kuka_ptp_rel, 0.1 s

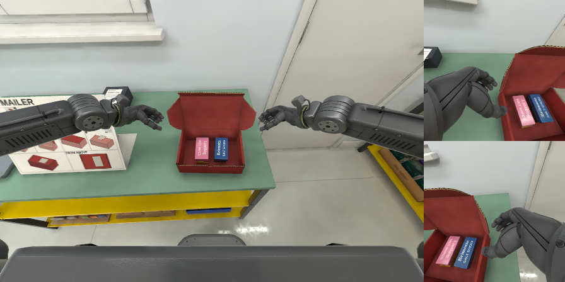R joints 89 72 -102 123 65 -34 93, 488 -174 961, 0 71 -70, 96 -20 -20, 46, tips 13 10 105, 18 68 105, 3 69 105, -11 69 102, -23 71 92. L joints 92 72 -106 120 72 -31 85, 493 180 959, -4 -72 -70, -97 -15 21, 46, tips 13 -10 104, 18 -68 105, 3 -69 105, -10 -69 103, -23 -71 92. Torso joints 703. Base. Head 0 54. Camera 125 0 1364, 58 0 -81, 0 -100 0

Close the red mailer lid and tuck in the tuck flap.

R: PTP_REL {A1 0.04, A2 -1.35, A3 0.39, A4 -4.23, A5 9.42, A6 -0.01, A7 -11.02}
R: GRIP(46.0)
L: PTP_REL {A1 -0.62, A2 -1.42, A3 1.30, A4 -3.97, A5 7.59, A6 -0.97, A7 -9.69}
L: GRIP(46.1)
SET_torso({t1 1.5})
